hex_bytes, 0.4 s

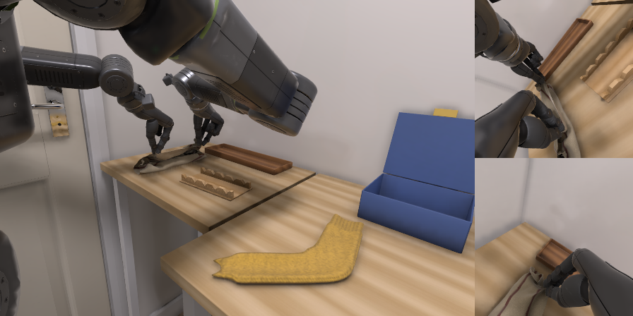R -108 203 817, -20 97 14, 57 0 82, 0, tips 14 40 125, 25 48 125, 6 50 126, -10 43 56, -22 42 51. L -215 202 700, -17 97 16, -68 0 -74, 0, tips 14 -41 125, 23 -45 124, 7 -48 126, -10 -43 56, -22 -41 51. Base. Camera 273, 1 30 95, 100 -3 0

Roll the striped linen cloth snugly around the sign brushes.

7F98007F8800800800FFF8008008008008008008008008008008008008008008008108057F7800800800FFF800800800800800800800800800800800800800800800800800800
